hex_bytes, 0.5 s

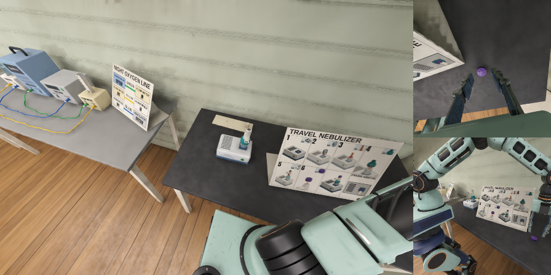R 754 641 127, 0 100 0, 97 0 -26, 50. Base. Camera 708, 0 79 62, 100 0 0

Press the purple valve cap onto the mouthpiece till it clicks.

7EC7FB848800800800A2E800800800
